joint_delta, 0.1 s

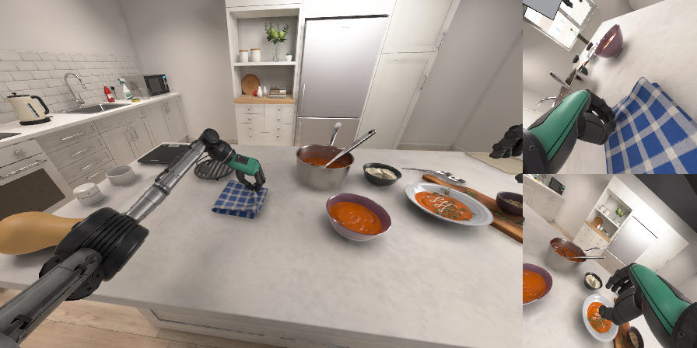R joints 116 104 -81 122 -90 54 -168, 466 -393 250, 42 8 -91, 89 14 42, 35, tips 15 22 125, 21 72 126, 4 73 125, -12 73 122, -28 74 109. L joints 71 20 -37 54 85 -85 -77, 636 103 33, 17 -15 -97, 7 99 -14, 0, tips 16 -44 121, 20 -58 125, 4 -55 123, -12 -54 122, -28 -57 109. Torso joints 240. Camera 150 11 403, 84 11 -53, 12 -99 -2

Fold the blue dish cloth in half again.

R500500500500500500500499t500500500i500500500m500500500r500500500l500500500 L503502500504499497504500t504476488i500519493m500505498r500500500l501501500
